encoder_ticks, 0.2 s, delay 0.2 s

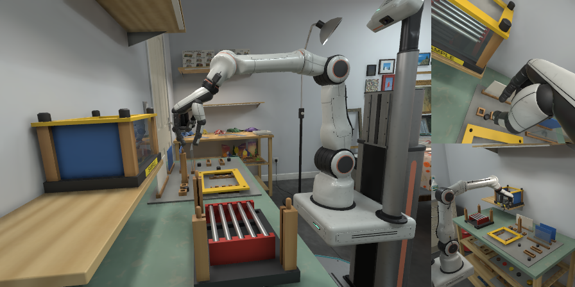R joints -6 -1 93 -30 61 6, 642 45 219, 2 1 -100, 98 -20 1, 10, tips 21 44 177, 22 89 178, 9 62 105, -14 57 94, -30 55 85. Torso joints 356. Base. Camera 599 813 342, -7 -98 -18, -100 8 -5
1978,2037,3101,1712,2748,2117,10,21,44,177,22,89,178,9,62,105,-14,57,94,-30,55,85,356,0,0,2048

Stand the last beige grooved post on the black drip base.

2074,2085,3050,1718,2758,2089,10,21,43,177,21,88,178,9,62,105,-14,57,94,-30,55,84,356,0,0,2048
